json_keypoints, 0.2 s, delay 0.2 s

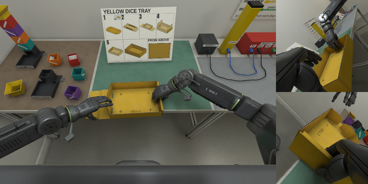R 451 -112 820, 0 0 -100, -7 100 0, 4, tips 11 33 103, 19 49 105, 3 50 104, -12 50 102, -22 51 91. L 359 154 897, 26 -35 -90, -53 73 -44, 81, tips 13 10 103, 18 -89 104, 3 -90 106, -11 -90 102, -24 -88 86. Base. Head 0 57. Camera 122 1 1424, 54 0 -84, 0 -100 0
{"right": {"points": [450.4, -112.8, 940.4, 451.5, -124.3, 820.3, 449.9, -100.5, 820.4], "thumb": [11.3, 33.1, 102.8], "index": [19.0, 49.5, 104.5], "middle": [3.1, 49.8, 104.3], "ring": [-11.5, 50.1, 101.5], "little": [-22.5, 50.6, 91.4]}, "left": {"points": [328.2, 196.2, 1005.0, 332.5, 190.6, 875.1, 385.5, 117.2, 919.0], "thumb": [13.1, 10.3, 102.8], "index": [17.7, -89.0, 103.9], "middle": [3.2, -90.1, 105.5], "ring": [-10.5, -90.0, 102.1], "little": [-23.7, -87.9, 85.7]}, "base": [0.0, 0.0, 0.000], "head": [-0.001, 1.001]}

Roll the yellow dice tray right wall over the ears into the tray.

{"right": {"points": [450.4, -112.1, 952.2, 451.3, -124.7, 832.2, 449.8, -98.7, 832.2], "thumb": [11.3, 32.1, 102.8], "index": [19.0, 50.5, 104.5], "middle": [3.1, 51.3, 104.7], "ring": [-11.5, 51.1, 101.5], "little": [-22.5, 52.6, 91.4]}, "left": {"points": [328.3, 196.2, 1004.9, 332.6, 190.6, 875.0, 385.5, 117.1, 918.9], "thumb": [12.9, 10.7, 102.9], "index": [17.7, -89.8, 103.7], "ring": [-10.6, -90.1, 102.1]}, "base": [0.1, 0.0, 0.000], "head": [0.000, 1.001]}
